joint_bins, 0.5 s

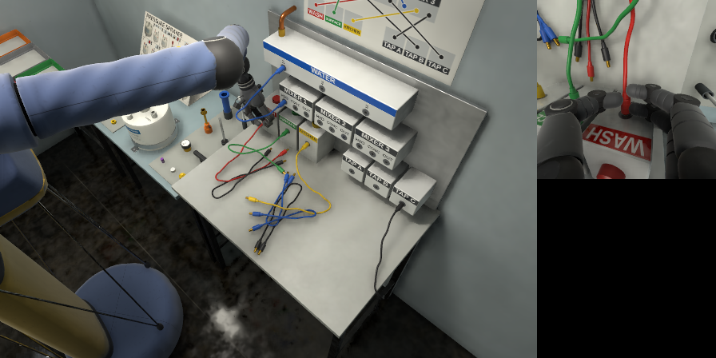R joints 80 10 -112 64 -74 -13 56, 886 -90 880, 11 -28 -95, -3 96 -28, 6, tips 0 -17 159, 15 8 161, -15 15 160. Torso joints 922. Base. Camera 254 -969 1961, 35 49 -80, 76 -64 -6

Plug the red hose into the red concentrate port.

128 128 127 127 129 129 122 0 128 127 129 128 128 128 128 129 129 128 128 128 128
